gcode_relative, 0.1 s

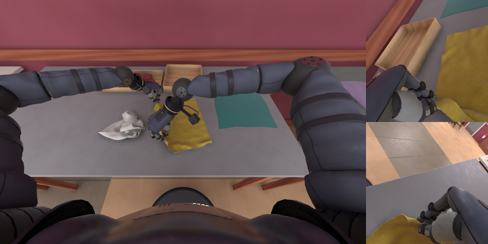R 369 85 72, 0 1 -100, -48 88 1, 0, tips 15 38 125, 25 49 125, 7 52 126, -10 43 56, -22 42 51. L 600 142 58, 1 -1 -100, -77 64 -1, 0, tips 16 -36 125, 24 -48 125, 6 -48 124, -11 -43 56, -22 -42 51. Base. Head 0 54. Camera 123 0 523, 58 0 -81, 0 -100 0

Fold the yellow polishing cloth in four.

T1 G91 G1 X1.0 Y-6.9 Z6.3 A-0.1 B0.0 C-1.2 S0.0
T2 G91 G1 X1.7 Y-6.3 Z7.4 A-0.2 B-0.5 C0.2 S0.0
